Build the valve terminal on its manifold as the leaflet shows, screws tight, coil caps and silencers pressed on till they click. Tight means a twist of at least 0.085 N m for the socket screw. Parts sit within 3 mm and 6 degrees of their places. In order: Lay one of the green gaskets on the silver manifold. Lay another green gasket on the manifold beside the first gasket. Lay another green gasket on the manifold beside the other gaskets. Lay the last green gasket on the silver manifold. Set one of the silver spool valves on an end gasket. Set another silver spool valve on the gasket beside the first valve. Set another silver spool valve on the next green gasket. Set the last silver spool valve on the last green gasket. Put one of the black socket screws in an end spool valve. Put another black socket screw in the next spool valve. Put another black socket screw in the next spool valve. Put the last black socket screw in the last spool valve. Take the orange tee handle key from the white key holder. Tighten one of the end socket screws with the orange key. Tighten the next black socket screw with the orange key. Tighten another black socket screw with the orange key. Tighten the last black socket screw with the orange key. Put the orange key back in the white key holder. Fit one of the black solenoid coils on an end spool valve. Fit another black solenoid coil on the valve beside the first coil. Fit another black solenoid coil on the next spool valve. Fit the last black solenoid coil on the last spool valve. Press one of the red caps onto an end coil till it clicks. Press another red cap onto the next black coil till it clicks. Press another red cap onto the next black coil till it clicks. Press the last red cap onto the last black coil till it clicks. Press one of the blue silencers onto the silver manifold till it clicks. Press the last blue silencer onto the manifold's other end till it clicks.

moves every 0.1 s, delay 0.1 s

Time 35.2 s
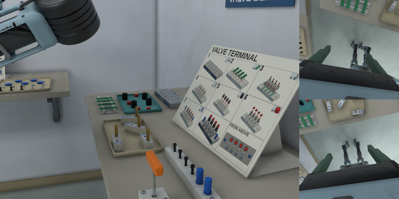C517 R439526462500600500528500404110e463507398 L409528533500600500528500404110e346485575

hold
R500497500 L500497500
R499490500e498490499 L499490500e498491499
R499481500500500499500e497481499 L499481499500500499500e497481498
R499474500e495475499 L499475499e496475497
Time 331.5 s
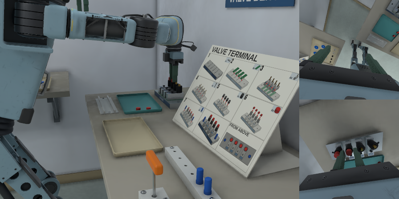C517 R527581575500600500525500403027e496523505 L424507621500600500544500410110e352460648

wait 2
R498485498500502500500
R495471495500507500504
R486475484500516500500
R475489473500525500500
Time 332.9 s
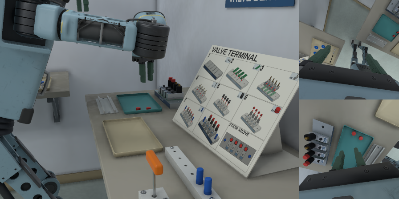C517 R497575542501600501427501432031e502527465 L424507621500600500544500410110e352460649

R486537483
R493535492500502501500
R497528498
R500515500
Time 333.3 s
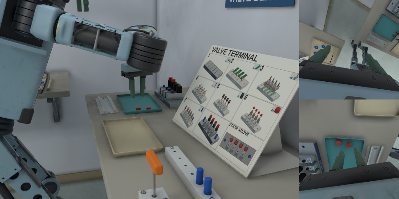C517 R489588533500600500413500450031e499535457 L424507621500600500544500410110e352460649

R500505500
hold
hold
hold
R501513501
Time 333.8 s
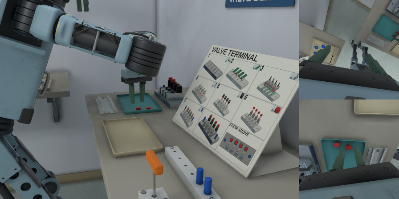C517 R489592533500600500413500451031e499536457 L424507621500600500544500410110e352460648

R501524501
R501520500
R501508500
hold
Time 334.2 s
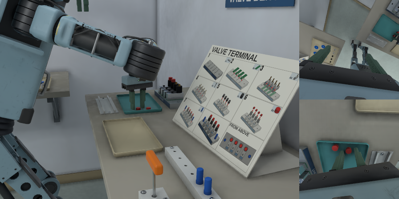C517 R490599534500600500413500451031e498540457 L424507621500600500544500410110e352460648

hold
R500500500500500500478
hold
hold
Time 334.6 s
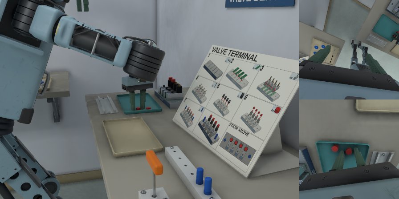C517 R490600534500600500413500451028e497540457 L424507621500600500544500410110e352460648

hold
hold
hold
R500484500
R501467501
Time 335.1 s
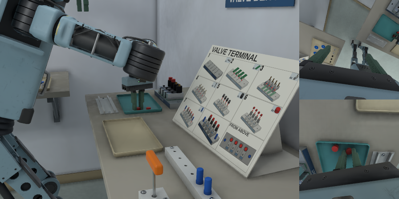C517 R490599533500600500413500451017e497540457 L424507621500600500544500410110e352460648

R504452504
R508448507500497500500
R518455515500483500500
R528469522499469500500e508475522
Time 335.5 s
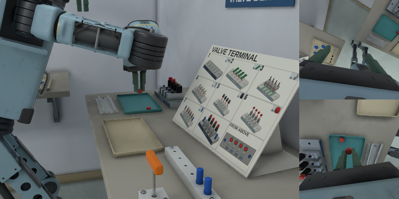C517 R492579536500600501416501447017e500532458 L424507621500600500544500410110e352460648

R537484529499461500500e507472528
R543493534500459500500e505478532
R546497537501459500500
R545498537501460499500
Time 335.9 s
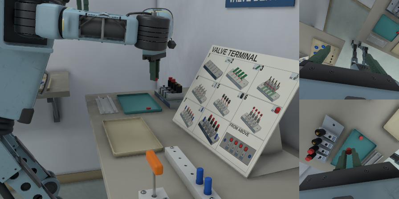C517 R509573549499600500458499409017e503521470 L424507621500600500544500410110e352460648

R543499536501463499500
R538502533500467499500
R528508524500472499500
R518513514500477499500
